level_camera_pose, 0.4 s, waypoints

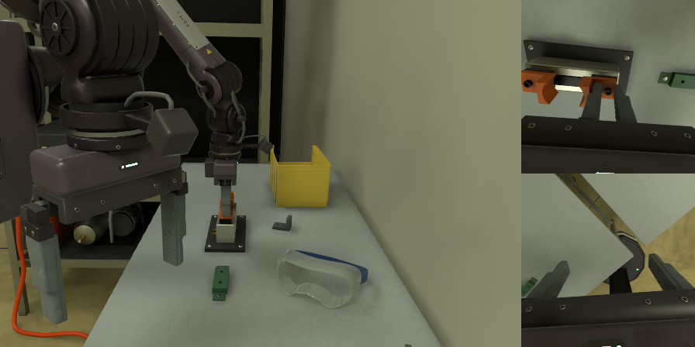R -120 206 347, 0 100 0, -62 0 -78, 110. L -69 371 922, 0 100 0, 4 0 -100, 17. Base. Camera 460, 1 30 95, 100 -2 0
R470551337500600500438500422110 L483593480500600500504500400017 B500500500

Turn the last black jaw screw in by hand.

L483593480501600500504500400011
